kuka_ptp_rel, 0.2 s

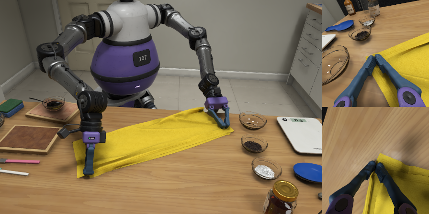R joints 83 51 -91 54 65 -63 -57, 662 -587 769, 36 -37 -86, -83 29 -47, 2. L joints 81 -7 -113 35 -143 13 75, 780 -66 769, 81 -42 -42, -44 -90 5, 0. Torso joints 83. Camera 1231 -802 1356, -64 56 -53, 65 76 2

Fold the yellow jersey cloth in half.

R: PTP_REL {A1 0.00, A2 -0.10, A3 0.01, A4 0.08, A5 -0.08, A6 -0.08, A7 0.19}
R: GRIP(5.6)
L: PTP_REL {A1 -0.01, A2 0.26, A3 0.08, A4 -0.09, A5 1.23, A6 -0.74, A7 -0.10}
